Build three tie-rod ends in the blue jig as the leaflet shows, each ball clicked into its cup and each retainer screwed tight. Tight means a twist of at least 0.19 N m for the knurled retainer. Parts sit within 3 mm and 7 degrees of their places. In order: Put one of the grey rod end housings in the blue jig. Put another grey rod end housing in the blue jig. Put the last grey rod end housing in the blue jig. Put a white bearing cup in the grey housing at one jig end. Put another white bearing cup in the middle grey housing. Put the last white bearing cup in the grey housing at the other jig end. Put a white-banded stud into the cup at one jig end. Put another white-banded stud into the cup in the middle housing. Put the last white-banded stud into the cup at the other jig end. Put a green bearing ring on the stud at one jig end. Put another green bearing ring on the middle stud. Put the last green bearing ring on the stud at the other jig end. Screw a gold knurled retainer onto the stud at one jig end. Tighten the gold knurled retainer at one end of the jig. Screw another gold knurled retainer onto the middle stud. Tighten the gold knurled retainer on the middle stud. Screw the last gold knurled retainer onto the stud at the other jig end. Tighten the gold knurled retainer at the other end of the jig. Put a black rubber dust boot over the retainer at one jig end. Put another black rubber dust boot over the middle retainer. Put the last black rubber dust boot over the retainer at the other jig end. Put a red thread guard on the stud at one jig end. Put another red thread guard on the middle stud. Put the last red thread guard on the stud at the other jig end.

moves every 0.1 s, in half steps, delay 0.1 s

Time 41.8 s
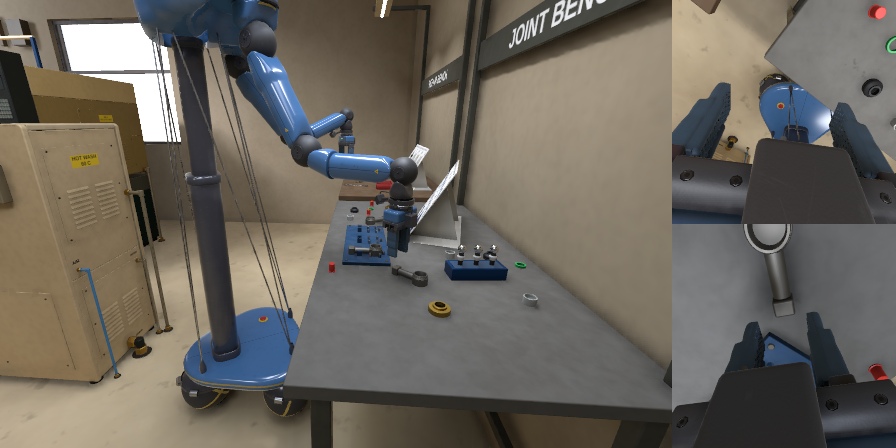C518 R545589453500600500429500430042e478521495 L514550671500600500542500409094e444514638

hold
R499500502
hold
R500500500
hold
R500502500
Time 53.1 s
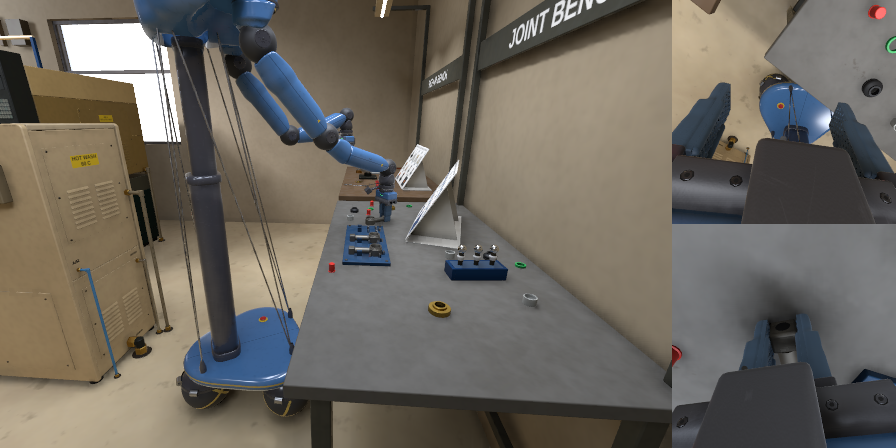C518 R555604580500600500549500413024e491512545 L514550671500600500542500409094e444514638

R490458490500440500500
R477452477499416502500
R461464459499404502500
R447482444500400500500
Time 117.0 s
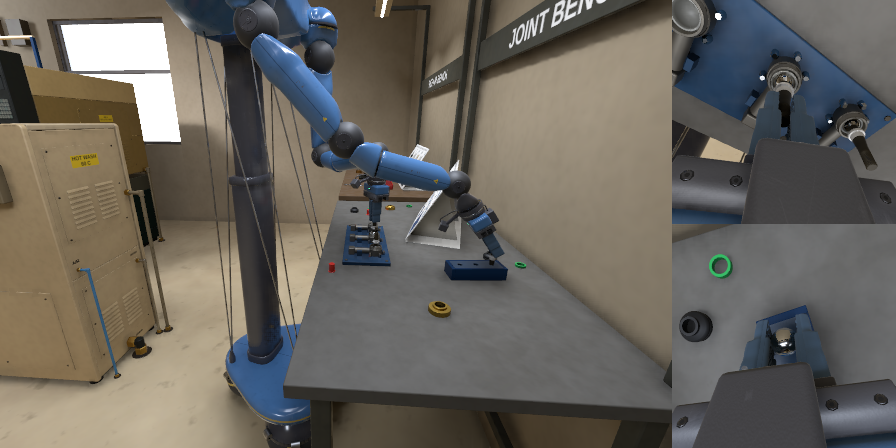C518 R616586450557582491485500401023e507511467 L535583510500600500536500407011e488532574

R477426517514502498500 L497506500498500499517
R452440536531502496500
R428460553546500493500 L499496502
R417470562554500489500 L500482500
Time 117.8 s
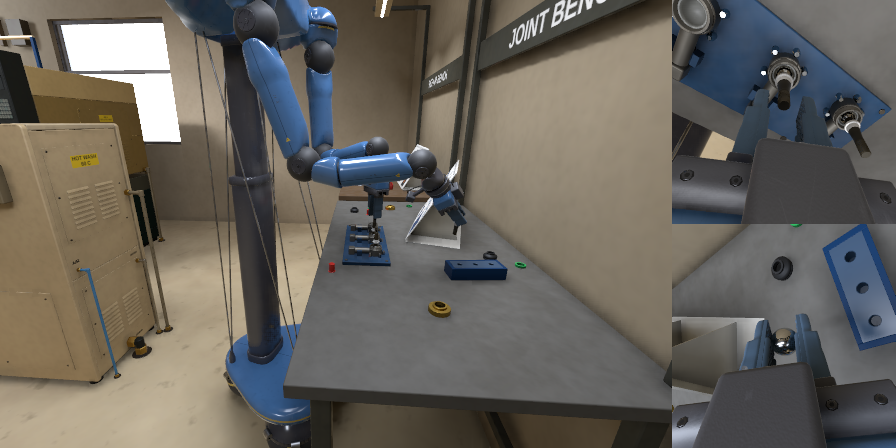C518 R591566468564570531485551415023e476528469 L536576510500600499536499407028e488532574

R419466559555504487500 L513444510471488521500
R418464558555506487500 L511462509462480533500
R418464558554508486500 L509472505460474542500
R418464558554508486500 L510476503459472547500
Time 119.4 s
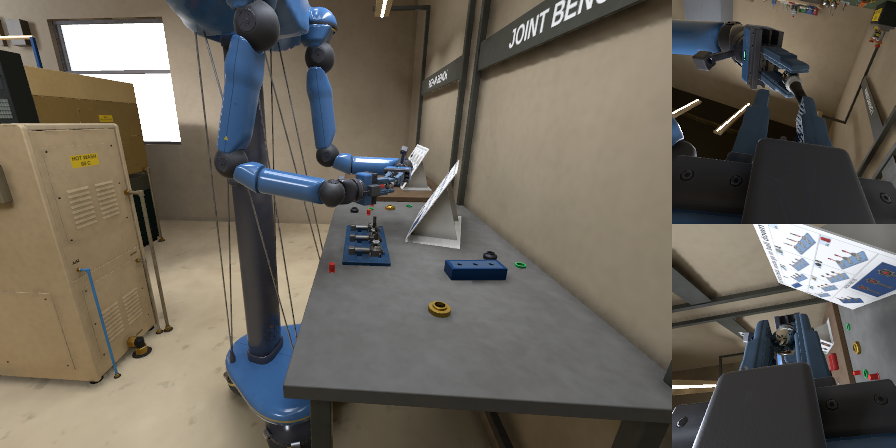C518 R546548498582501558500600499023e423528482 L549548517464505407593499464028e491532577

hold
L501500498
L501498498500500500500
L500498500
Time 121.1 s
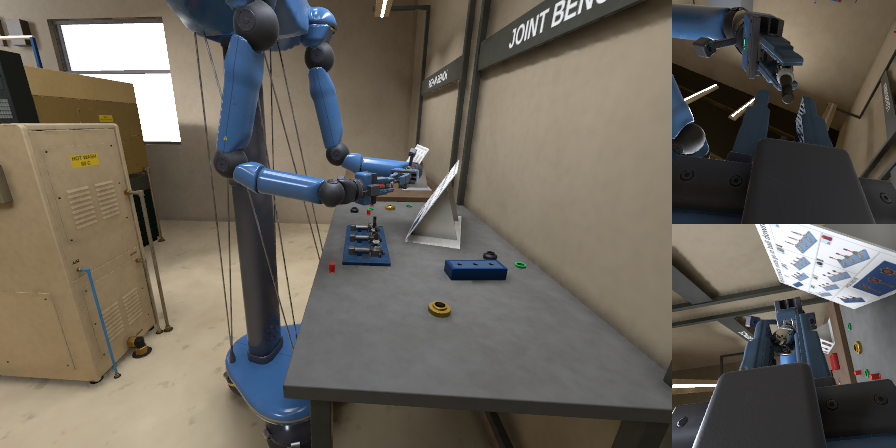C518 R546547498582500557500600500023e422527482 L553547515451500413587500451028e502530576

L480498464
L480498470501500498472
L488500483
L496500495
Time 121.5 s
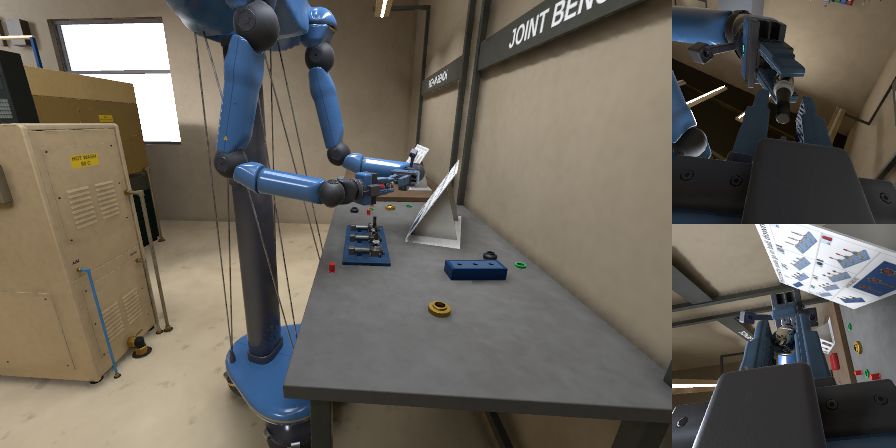C518 R546547498582500558500600500023e423527482 L549547507449500414586499449028e503530574

L500500500
hold
hold
hold
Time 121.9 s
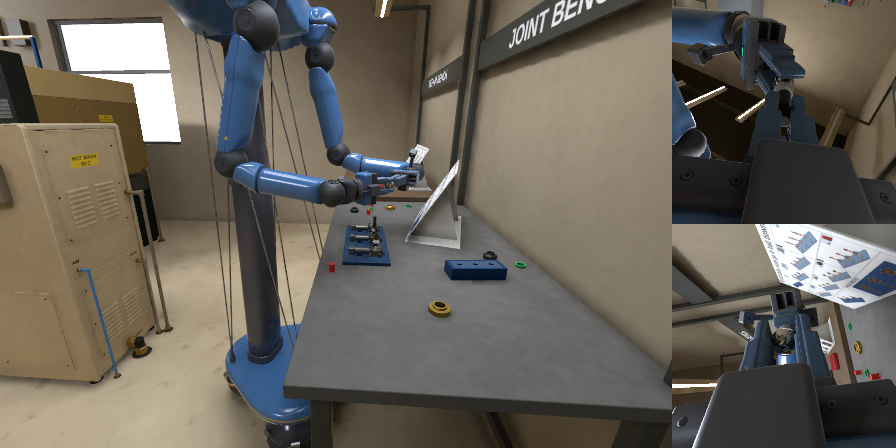C518 R546547498582500558500600500023e423527482 L549547507449500414586500449011e503530574

hold
hold
hold
hold
hold
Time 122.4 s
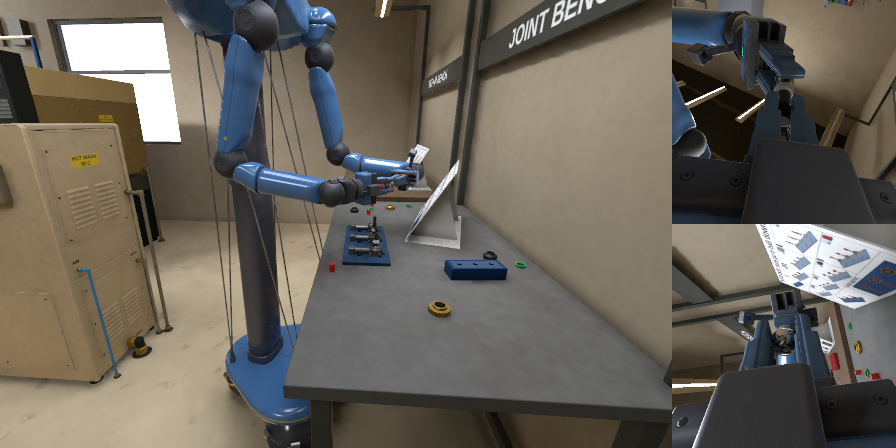C518 R546547498582500558500600500023e423527482 L549547507449500414586500449011e503530574

R500500500500500500515
hold
hold
hold
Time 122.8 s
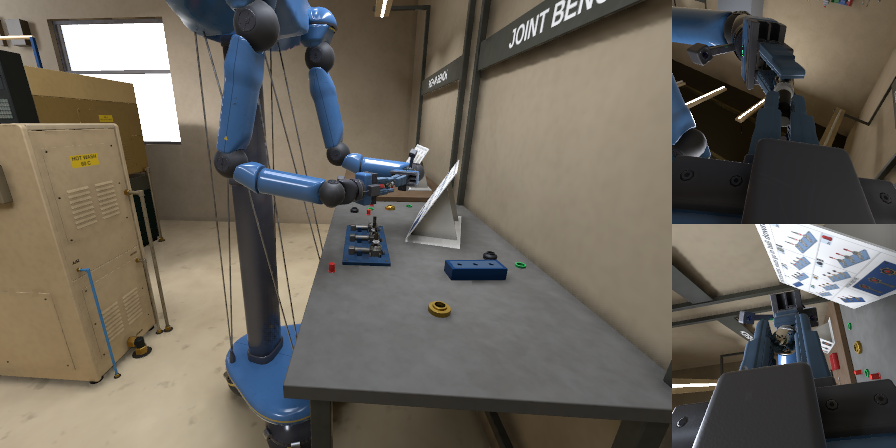C518 R546547498582500558500600500026e423528482 L549547507449500414586500449011e503530574

R498498499 L500500503
R486498492 L506500515
R478494486 L512504530503500500500
R488470493 L505516536522502491500
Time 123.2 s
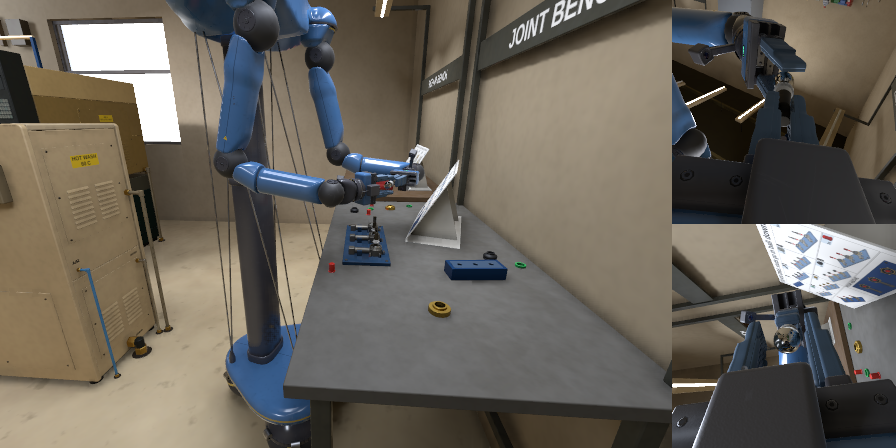C518 R545547497582500558500600500038e422527483 L550548508449500414586500449011e503530574

R504446505 L493528538542506482500
R513448510 L483536535552502472500
R514462511 L477542533554498466500
R510480507 L476544534554500463500
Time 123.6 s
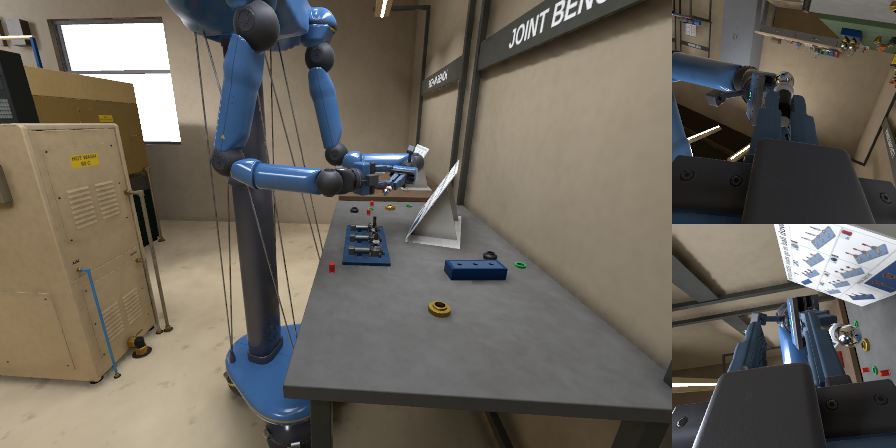C518 R545538498582500558500600500038e420527483 L549553517450530419585503448011e500531575

L478544536553502460500
L476542537553506460500
L477540540554510463500
L479538544556514467500
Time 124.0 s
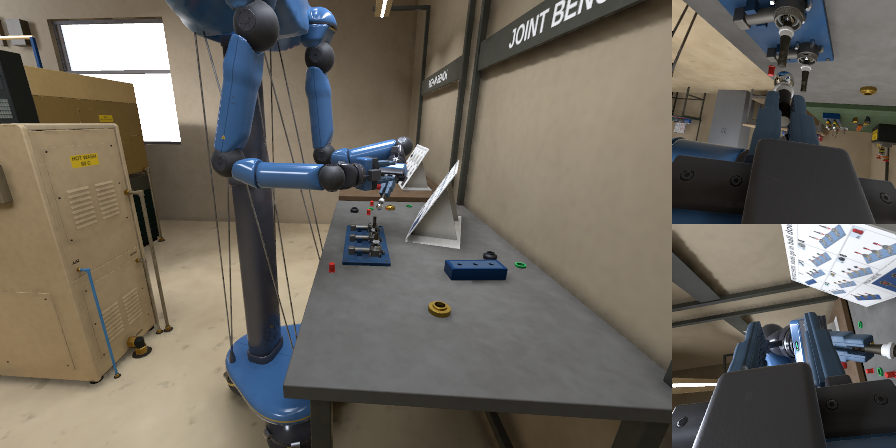C518 R546536499582500558500600500038e421527482 L544563524465573442585499447011e488532577

L479538544557512468500
L480534543556508467500
L484530541548504467500
L488522531532502472500
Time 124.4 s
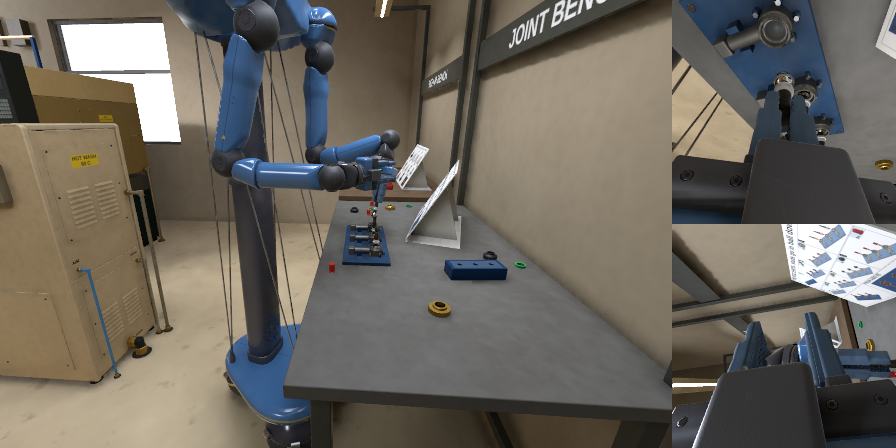C518 R546536499582500558500600500038e421527482 L539572534484597482580502440011e479532581

L493512520519500479500
L497504510509498489500
L500500503502500497500
hold
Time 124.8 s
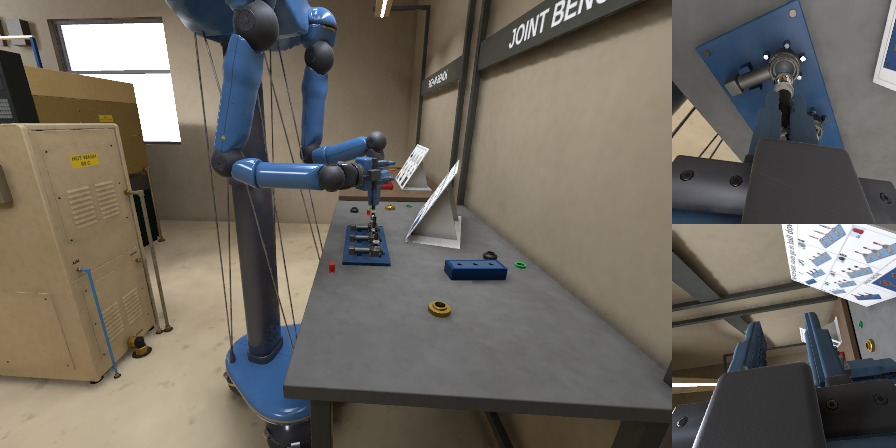C518 R546536499582500558500600500038e421527482 L537575539500600499580499440011e474531586

hold
hold
hold
L499510502
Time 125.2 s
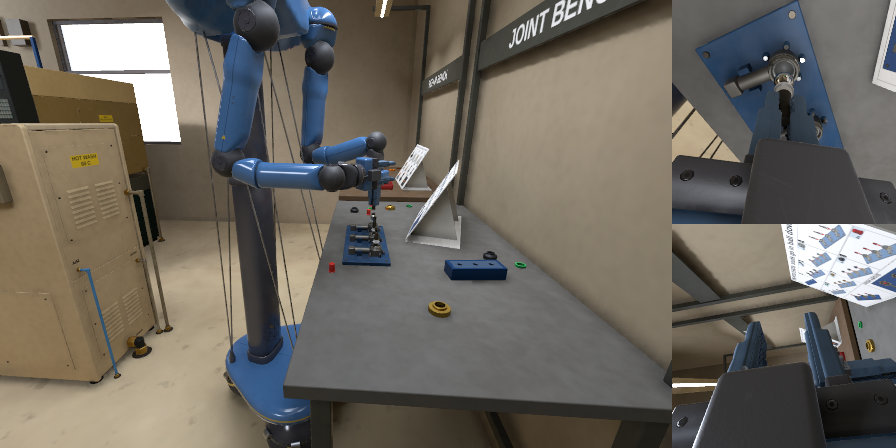C518 R546536498582500558500600500038e421527482 L537575539500600500580500440011e474531586

L499522502
L500530500
L500532500
L500528500
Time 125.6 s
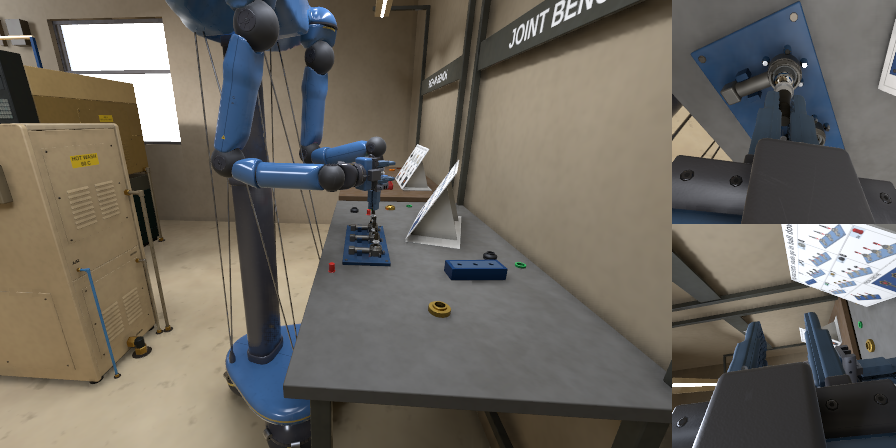C518 R546536499582500558500600500038e421527482 L537581539500600500580500440011e473531586

L500524500
L500520500
L500516500
L500516500
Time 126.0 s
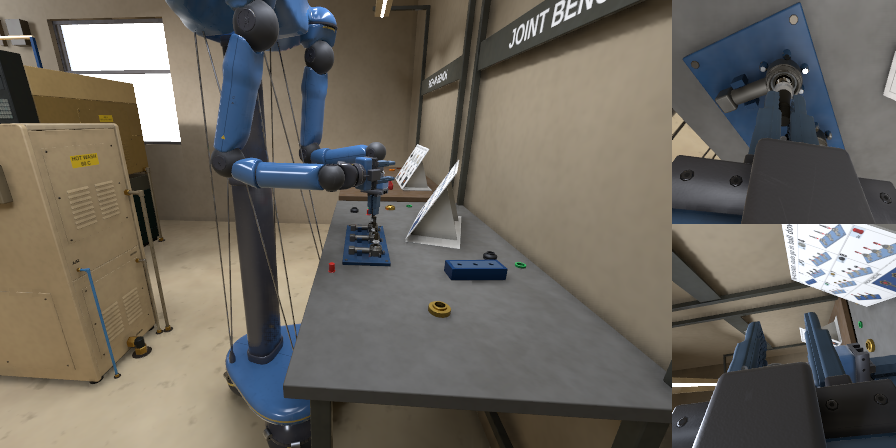C518 R546536499582500558500600500038e421527482 L537584539500600500580500440011e473531586

R503500500 L499514502
L499504502
L499494502
L500488500
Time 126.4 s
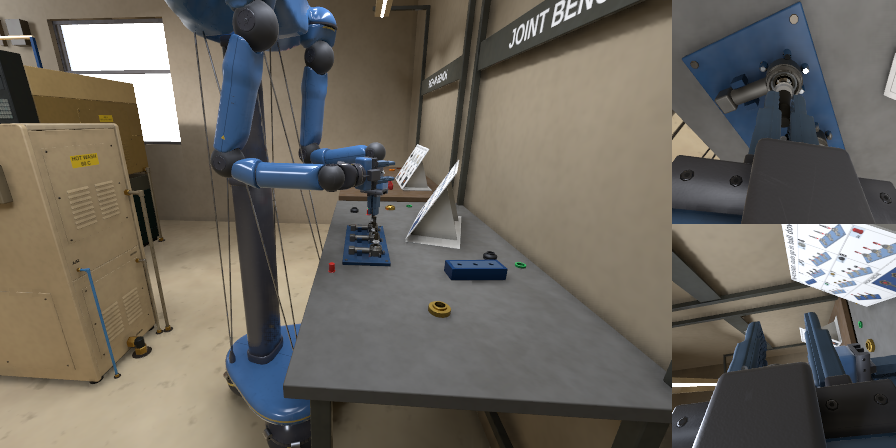C518 R546536498582500558500600500038e421527482 L537585539500600499580499440011e473531586

L500484500
L498488499
hold
L500498500
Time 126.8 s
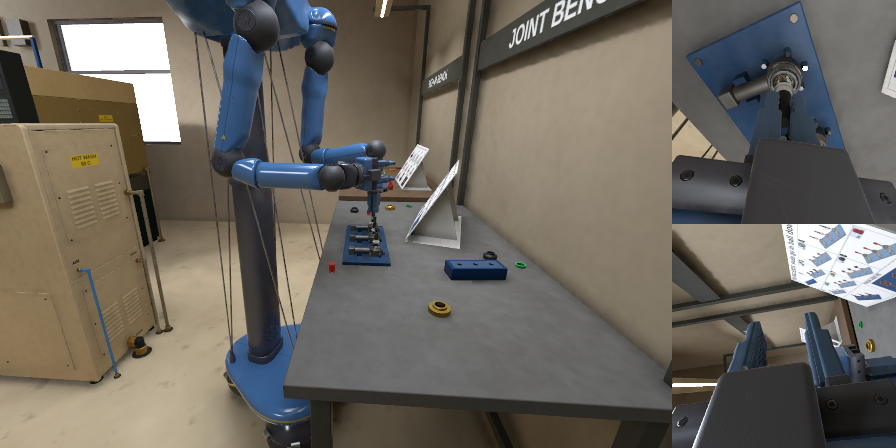C518 R546536499582500558500600500038e421527482 L537582539500600500580500440011e473531586

hold
hold
hold
R497506488492496501500 L500502500
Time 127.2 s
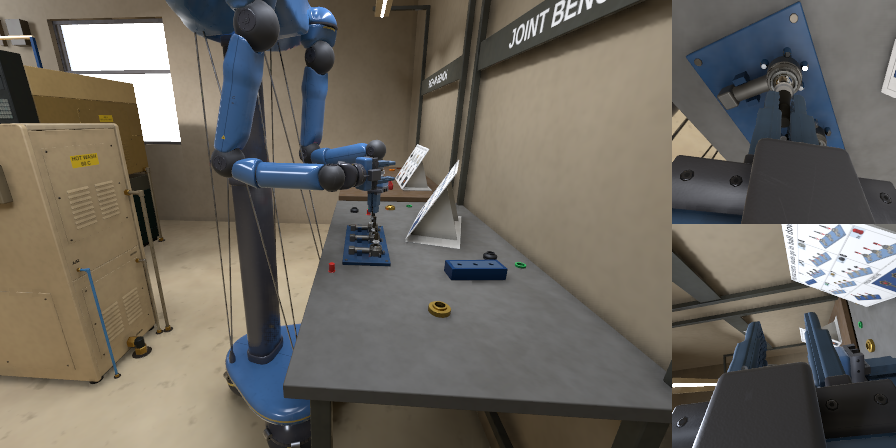C518 R546536499582500558500600500038e421527482 L537583539500600500580500440011e473531586

R492514471482492501500 L500508500
R489524449466488504500 L500510500
R487536429454484507500 L500506500500500500517
R485544415448484515500 L500502500
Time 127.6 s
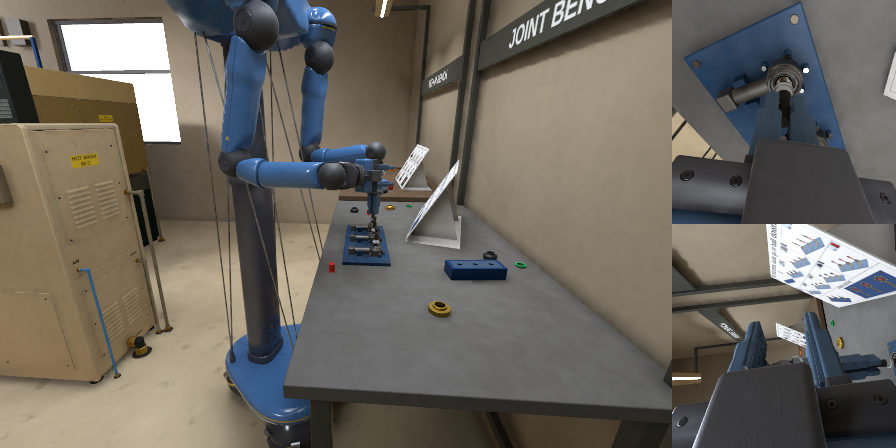C518 R544540490577513562499598481038e425528486 L537584539500600500580500440011e473531586

R482548408446484521500 L500498500
R478548404445486526500 L500482500
R472546405447490532500 L500460500
R464546409449496537500 L502434507
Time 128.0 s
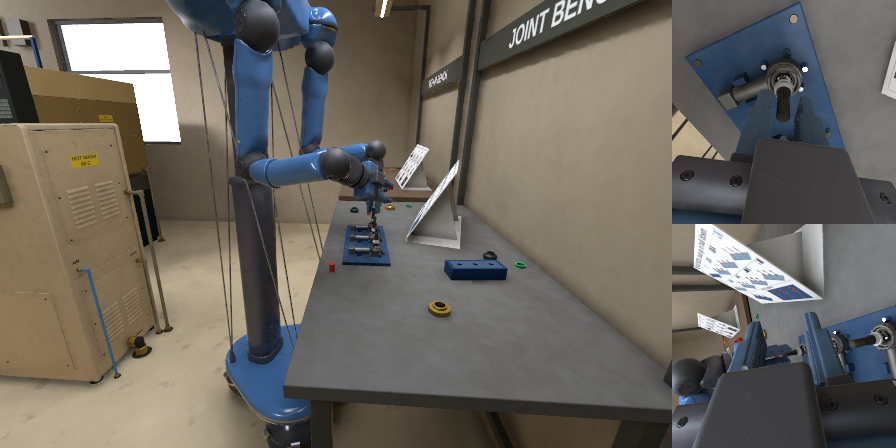C518 R539550470565549558488582443038e437531485 L537582539500600500580500440028e473531586

R456546410451500541500 L509416517500498500518
R448544414456502544500 L519436535500486500500
R441542419459506547500 L527468554502472501500
R436540423461512548500 L537498569502464501500
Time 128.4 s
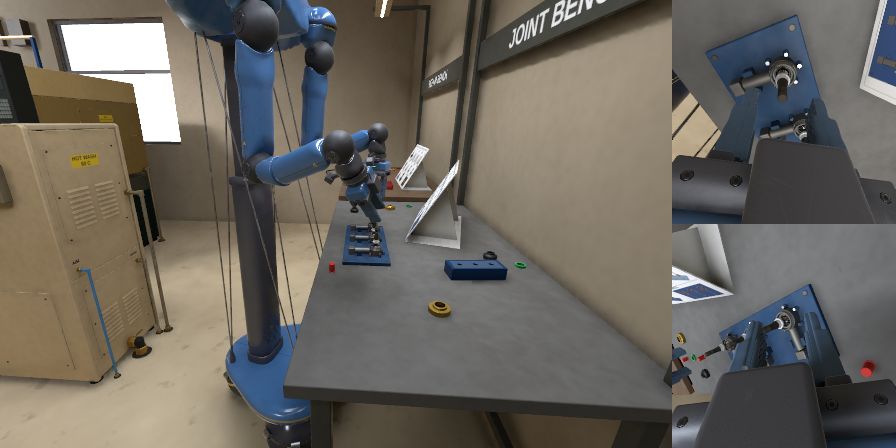C518 R529560450544583535467551420038e444532481 L540567545500600499584499446046e474531584

R435536424465518549500 L544518577500462500500
R437532428468520548500 L545528583501462498500
R440530434473522545500 L545530585503462500500
R454522452482518534500 L545530585503462500500
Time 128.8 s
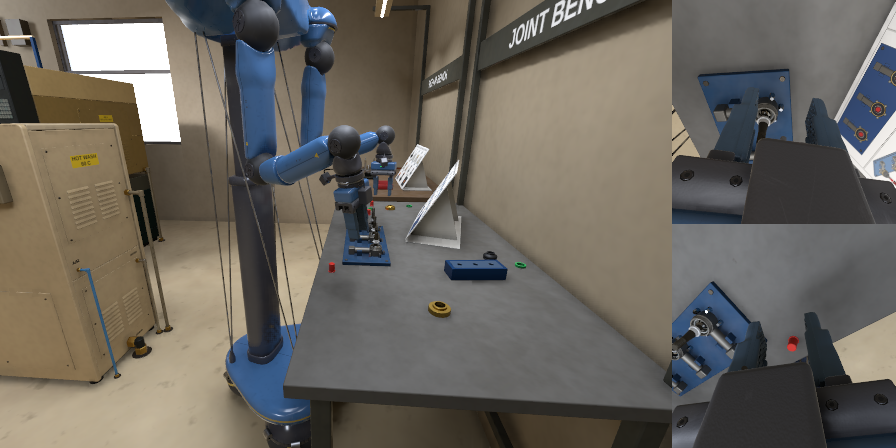C518 R515568434514599508445514418038e447532479 L550571562500600499596500472046e474531581

R472512471489512521500 L542530586503460500500
R488506486493506512500 L531530587501460498500
L518532587501462498500
L502532590503462500500
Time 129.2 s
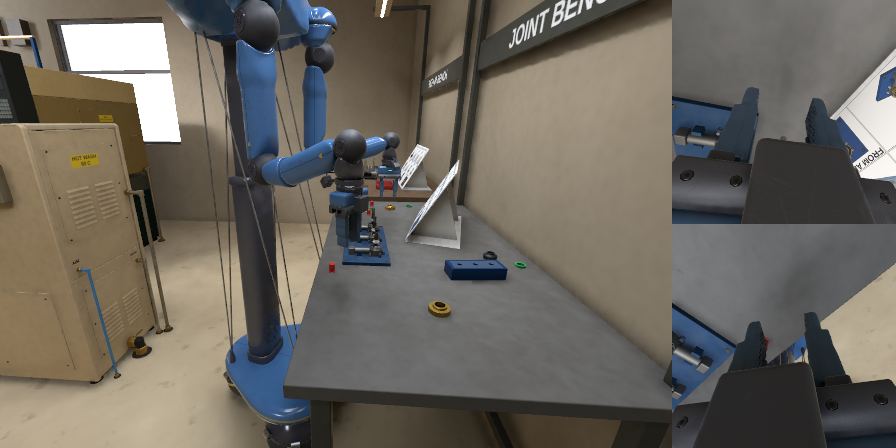C518 R509571428500600500437500422038e449532477 L557578580500600499600500501046e478532577

L486530590502462501500
L476530590500462500500
L469530590501462498500
L468530591503462500500
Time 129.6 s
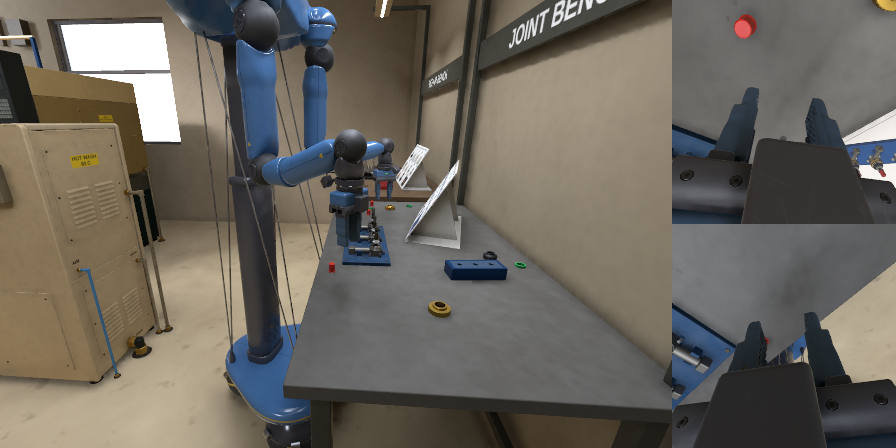C518 R509571429500600500437500422038e449532477 L554584600500600499596500530046e479532576

L468530591503462500500
L469530590502462501500
L470528585502464501500
L476522564503472500500
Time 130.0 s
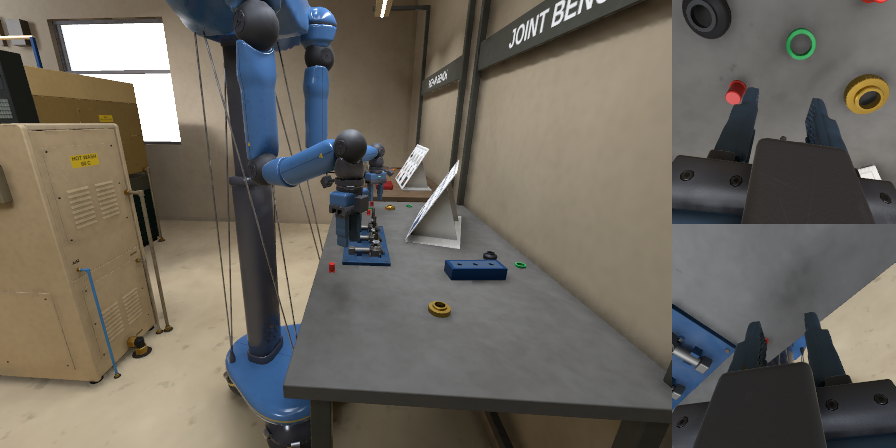C518 R509571428500600500437500422038e449532477 L547591620500600499583500555046e481532575

L483514542503482500500
L491508521502490501500
L498502506
hold
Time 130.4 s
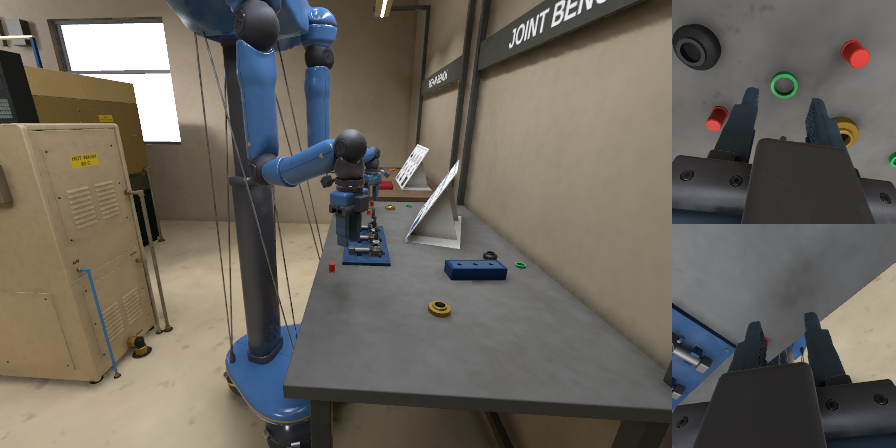C518 R509571429500600500437500422038e449532477 L544593628500600500576500565046e483532576

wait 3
L500500500
hold
hold
L500512500
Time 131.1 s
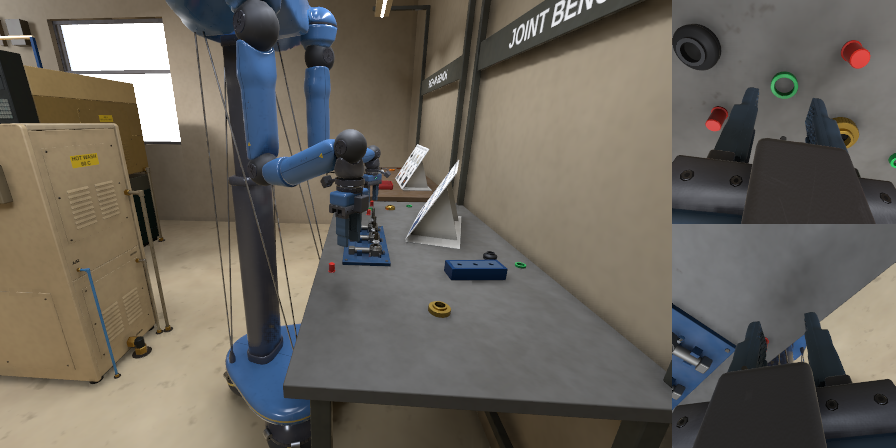C518 R509571429500600500437500422038e449532477 L544593628500600500576500565046e483532576

L500524500
L500532500
L500538500
L500534500
